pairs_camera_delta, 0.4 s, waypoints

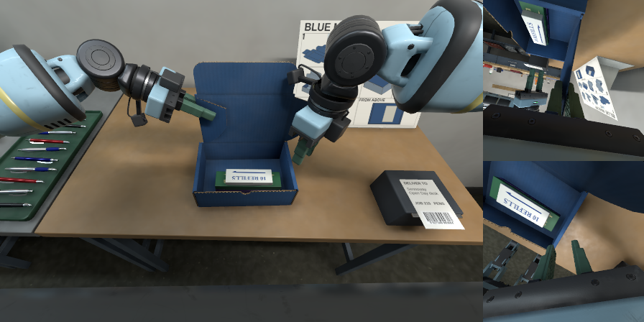R 132 -15 428, -8 63 77, 72 -50 48, 28. L -71 -109 450, 87 31 39, 0 -79 62, 7. Base. Head -1 52. Camera 1316, 0 -61 -79

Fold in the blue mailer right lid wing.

R: position x=+47 y=-13 z=-4 rotation rx=-7.4 ry=+11.2 rz=+30.6 grip=-8 | L: position x=+0 y=+0 z=+0 rotation rx=+0.0 ry=-0.1 rz=+0.0 grip=-2
